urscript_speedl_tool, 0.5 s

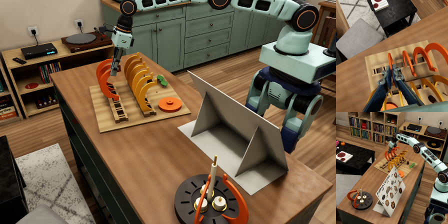R -239 523 1049, -31 94 -11, -35 0 94, 5. Base. Camera 716, 0 58 82, 100 0 0

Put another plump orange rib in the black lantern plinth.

speedl(in_tool([-0.006, -0.187, -0.042, -0.04, 0.00, 0.10]), a=5)
rq_move(255)
set_base([0.000, 0.000, 0.000])
